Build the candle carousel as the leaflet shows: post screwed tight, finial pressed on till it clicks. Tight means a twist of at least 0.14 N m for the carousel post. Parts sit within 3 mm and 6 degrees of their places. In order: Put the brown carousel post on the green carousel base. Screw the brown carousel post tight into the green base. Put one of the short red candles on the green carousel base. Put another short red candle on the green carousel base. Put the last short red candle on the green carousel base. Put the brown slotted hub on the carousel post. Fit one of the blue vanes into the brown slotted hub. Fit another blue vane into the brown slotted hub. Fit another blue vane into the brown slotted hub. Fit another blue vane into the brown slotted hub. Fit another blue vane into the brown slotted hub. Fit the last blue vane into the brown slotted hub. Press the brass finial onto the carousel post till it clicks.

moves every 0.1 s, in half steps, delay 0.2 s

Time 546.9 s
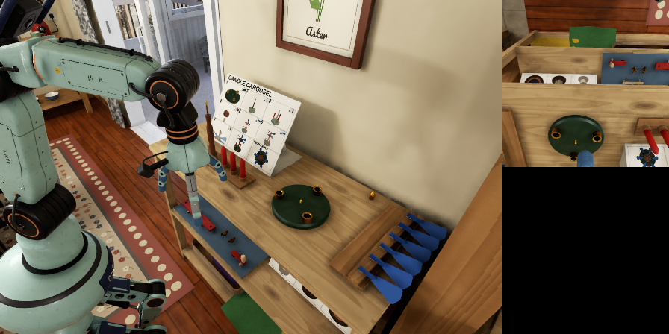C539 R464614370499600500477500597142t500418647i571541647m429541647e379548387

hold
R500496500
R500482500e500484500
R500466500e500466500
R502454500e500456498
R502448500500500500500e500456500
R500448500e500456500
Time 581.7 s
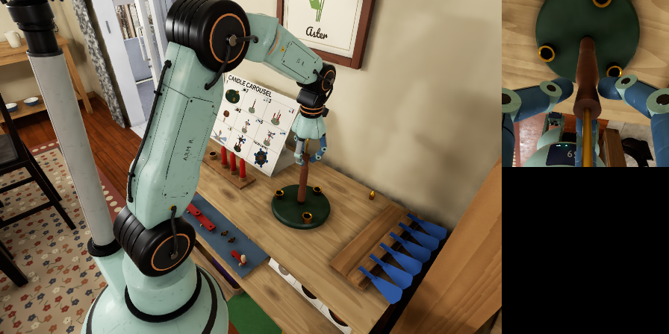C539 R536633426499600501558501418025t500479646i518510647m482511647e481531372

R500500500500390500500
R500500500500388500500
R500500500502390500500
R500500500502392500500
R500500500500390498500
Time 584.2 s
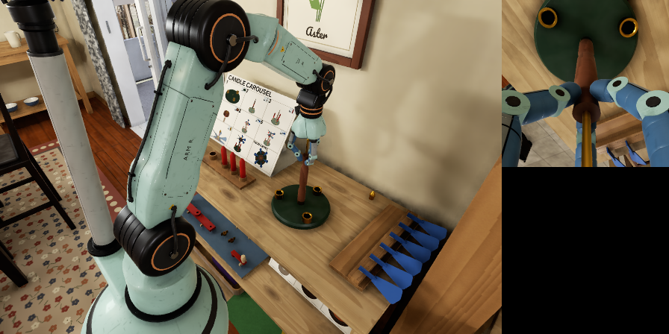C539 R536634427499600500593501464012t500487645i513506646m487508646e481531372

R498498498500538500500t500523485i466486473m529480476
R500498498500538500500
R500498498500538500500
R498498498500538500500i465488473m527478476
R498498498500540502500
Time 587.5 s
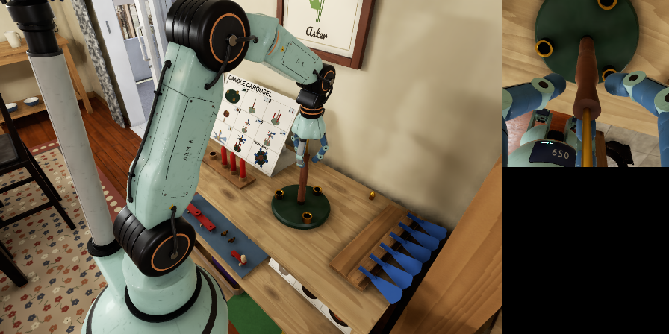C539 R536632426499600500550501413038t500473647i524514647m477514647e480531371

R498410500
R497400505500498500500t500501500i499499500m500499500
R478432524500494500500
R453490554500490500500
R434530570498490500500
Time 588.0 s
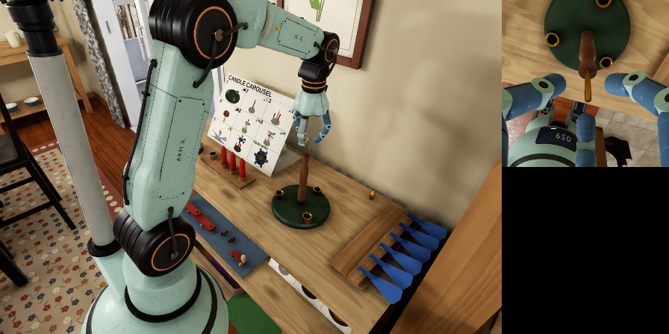C539 R535611427500600501551501414037t500473647i523513647m477514647e475527367

R426546569498492500500
R422550564500494500500
R420548560502496502500
R419546558
R420546560502498502500
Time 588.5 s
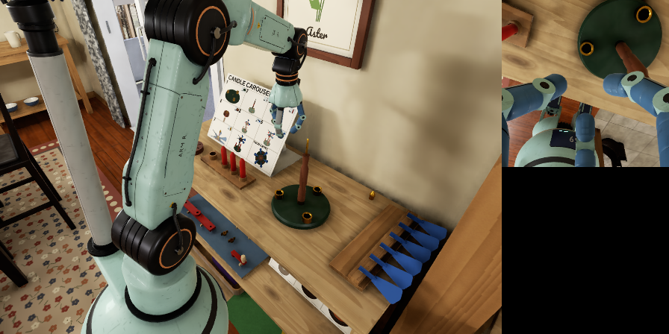C539 R516620444500600499557499418036t500474647i523513647m477513647e473529375

R422546562
R422546564500498500500
R424546563
R424550563
R426550561
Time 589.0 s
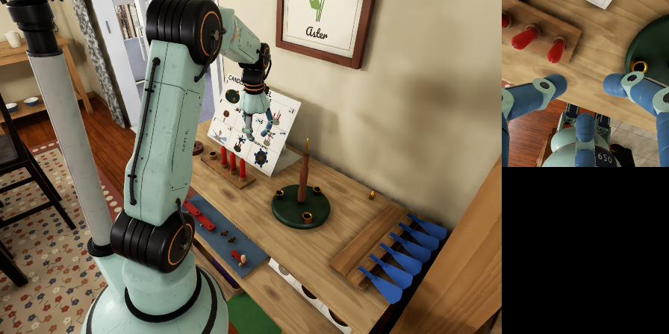C539 R494632461500600499559499419036t500474647i523513647m477513647e469534387

R426552561
R432552558502498502500
R436552551
R450542538
R466528523
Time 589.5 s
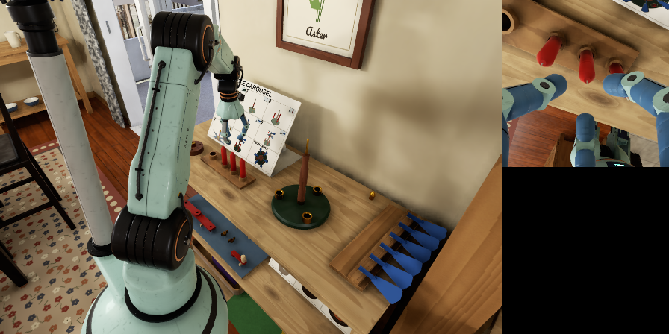C539 R475646477500600499559500420036t500474647i523513647m477513647e464544402

R482514512
hold
hold
hold
R500510500
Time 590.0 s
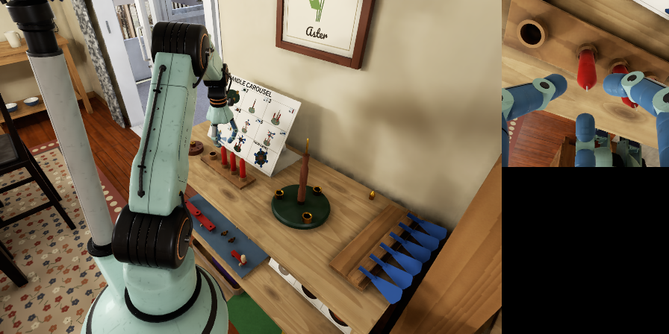C539 R468652481500600500559500420036t500474647i523513647m477513647e462546405

R502522498
R502536498
R502546500
R502542500
R500528500
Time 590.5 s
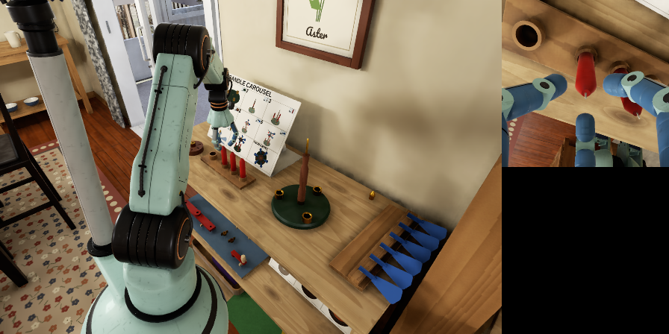C539 R468658481499600500560500420036t500474647i523513647m477513647e463549408

R500512498
hold
R500500500
Rt500505500i495497500m504498500
hold
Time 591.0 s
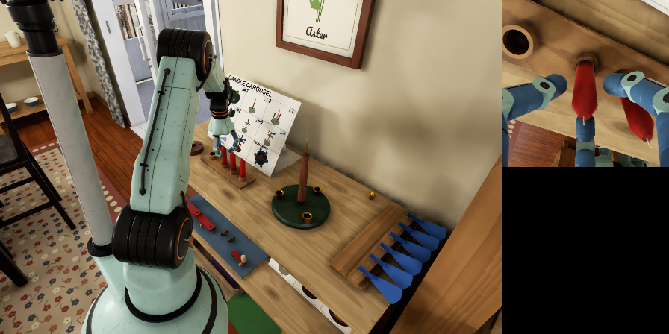C539 R468663481499600500560500420036t500474647i523513647m477513647e463550409

Rt500505500i494497500m505497500
Rt500505500i494497500m505497500
Rt500505500i494497500m505497500
Rt500505500i494497500m505497500
Rt500506500i497498499m505497500
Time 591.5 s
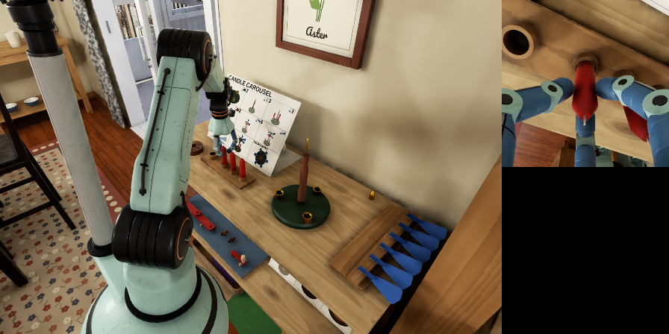C539 R468663481499600500560500420020t500482647i515508647m484509647e463550409

Rt500506497i491495495m508496496
Rt500516491i479488486m520488487
Rt500524484i469482475m530482476
Rt500526483i467481472m532481473
Rt500525484i468481473m531481474
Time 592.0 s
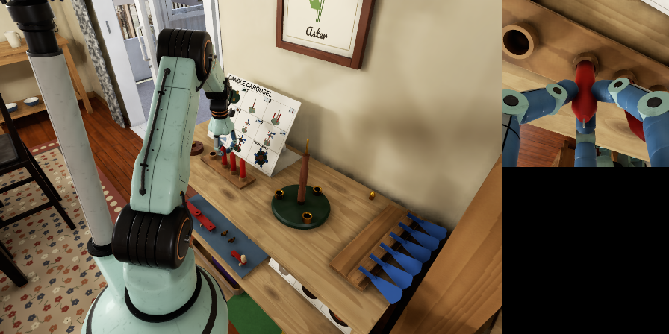C539 R468663481499600500560500420014t500485646i512507646m486508646e463550409

hold
hold
R500488500
R500476500
R500466500
R502460500500498500500
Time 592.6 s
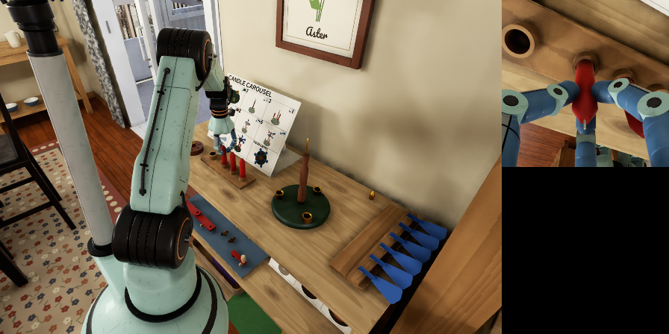C539 R468660481499600500560500420014t500485646i512507646m487508646e463549408

R510448500500496500500
R522440500500492500500
R549434499500486498500
R575436496500480498500
R594450490498476500500
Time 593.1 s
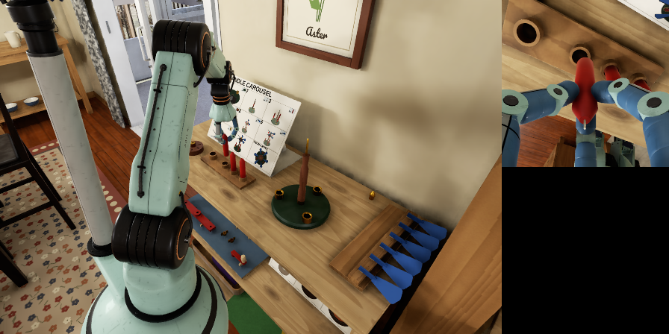C539 R474646481500600501565500424014t500485646i512507646m487508646e464544403

R603466485498478500500
R607480476500482500500
R606488470500484500500
R603496462500488498500
R600504459500490498500
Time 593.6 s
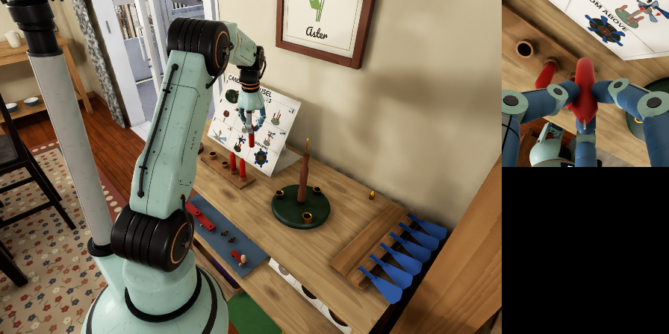C539 R501637476499600500578501437014t500485646i512507646m487508646e475544399

R599510453500492498500
R596514447
R591518442
R586520439
R583524433
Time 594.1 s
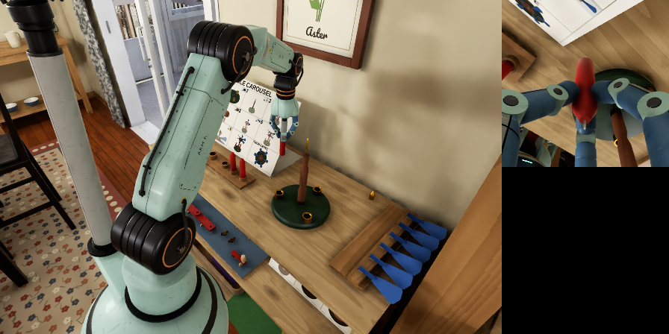C539 R528640463499600500581501442014t500485646i512507646m487508646e485545394

R578530428500502498500
R571534422498508498500
R563536423498514500500
R545538437500520500500
R526536456500526500500
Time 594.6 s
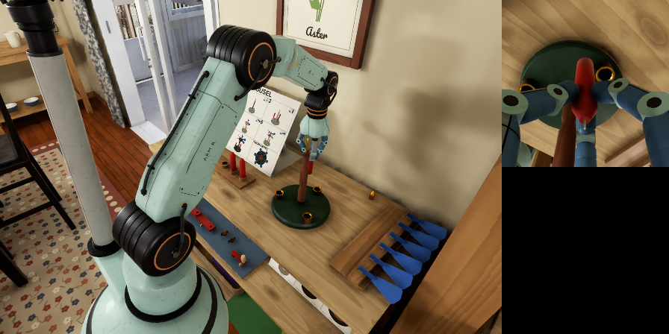C539 R548648443499600500578500437014t500485646i512507646m487508646e495546388

R512522477500522498500
R504512491500514498500
Rt500524485i469482474
R500502500500502500500
hold
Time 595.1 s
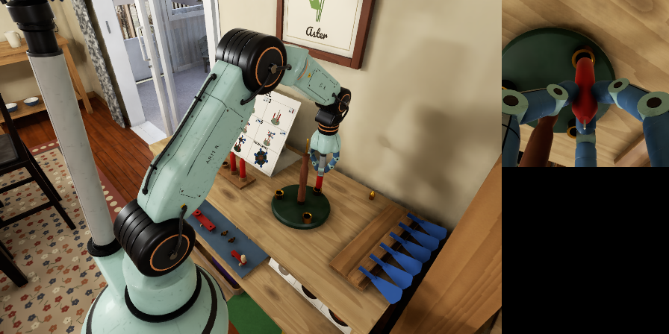C539 R552654437500600500567500426014t500485646i512507646m487508646e497547386

hold
R498500502
R497502505
R497504507
R499506504
R500506500
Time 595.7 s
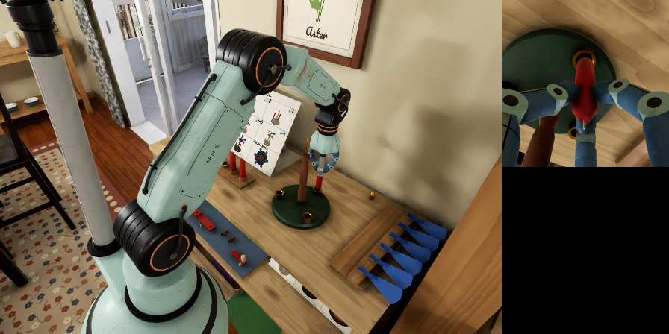C539 R552654438500600500567500426014t500485646i512507646m487508646e497547386

R500508500
R500508500i469482475m531480473
R500510500
R500510500
R500510500
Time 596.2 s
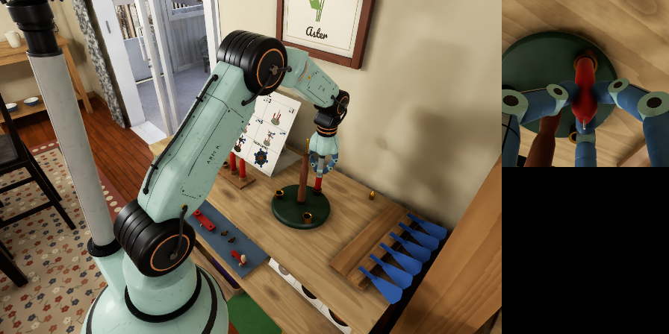C539 R552656438500600500567500426014t500485646i512507646m487508646e498548387

R500510500t500519489i475485482m526484480
R500510500t500517491i477487485m523485484
R500510500m523485483
R500510500
R500510500
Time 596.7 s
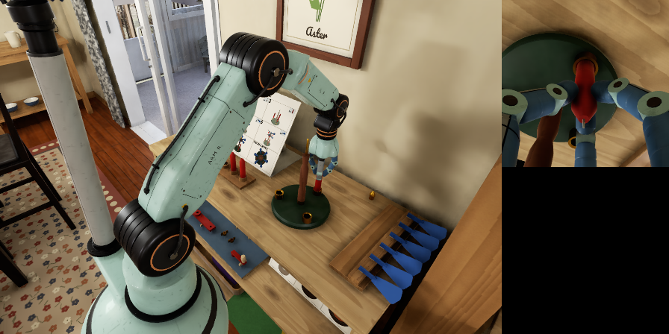C539 R552659438500600500567500426014t500485646i512507646m486508646e499549388

R500508500
R500508500
R498506500
hold
Rt500520488i474485481m526484480
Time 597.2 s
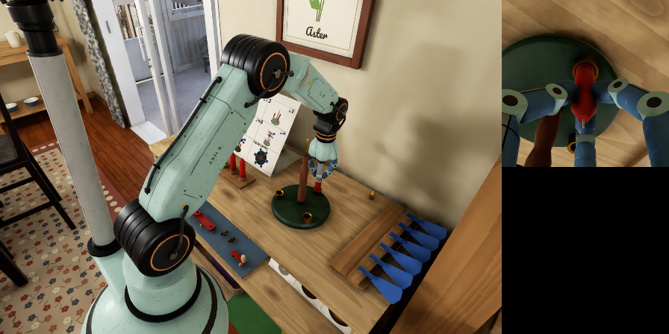C539 R552661438500600500567500426014t500484646i512507646m486508646e499550388

Rt500523486i472484478m529482477
Rt500519490i477486484m524485483
Rt500506498i491495496m509495496
R500502500t500499500i501501500m499500500
Rt500497500i503502500m497501500
Rt500495500i504502500m496502500
Rt500491500i509505500m493504500
Rt500494500i507504500
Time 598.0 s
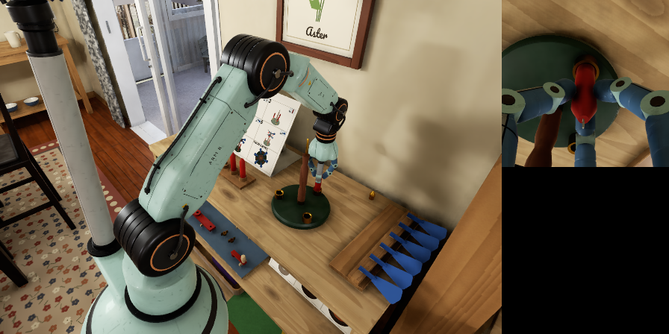C539 R552661438500600500567500426021t500481646i515509646m483509646e499550388

Rm497502500
hold
hold
R500488500
R500474500
R500454500500496500500
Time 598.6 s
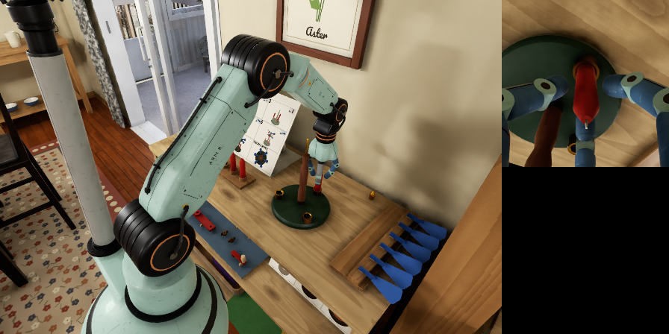C539 R552661438500600500567500426034t500475646i522513647m478512646e499550388

R499442506500490500500t500499500m499500500
R491440528498484500500
R479446551498480500500
R457460565500492500500
R440474568500510500500
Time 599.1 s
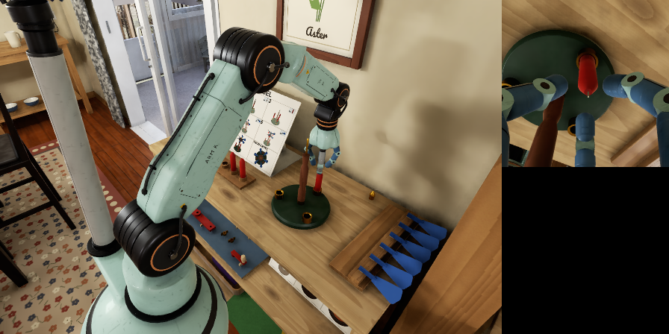C539 R550648442500600500573500432035t500474646i522513647m478513646e495546387

R421484556500520500500
R409492544500526500500
R405498534502524500500
R402502531502518502500
R402506529500512502500
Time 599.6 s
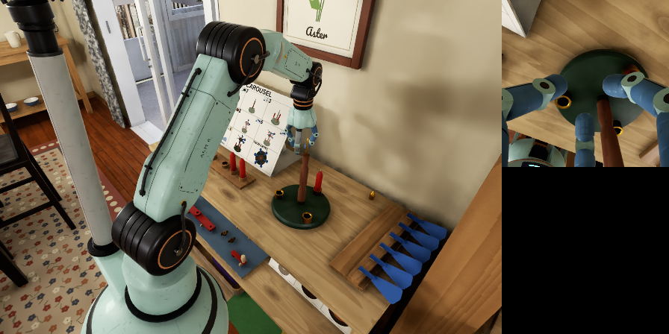C539 R531642457501600499564499423035t500474646i522513647m477512646e485543391

R402510531500508502500
R402514533500506502500
R404516530
R404520528500502502500
R405522526500504502500
